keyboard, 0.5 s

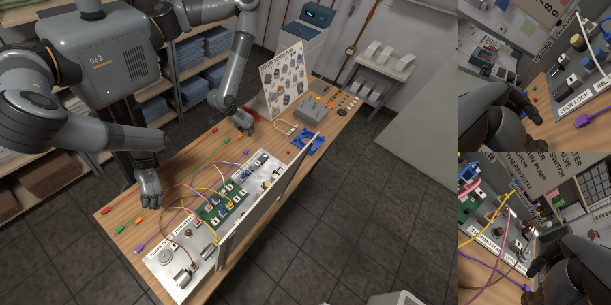R -218 744 325, -23 92 -31, 55 -14 -83, 10, tips 17 28 124, 25 65 125, 6 44 75, -13 40 66. L 133 744 690, 25 93 26, -89 12 43, 10, tips 16 -28 123, 25 -65 125, 6 -44 75, -13 -40 67. Base. Camera 858, 6 79 60, 100 -8 0

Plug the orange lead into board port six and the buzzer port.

R> a53 f36 s15 k11 q5 j10 L> a16 f35 w52 i12 l11
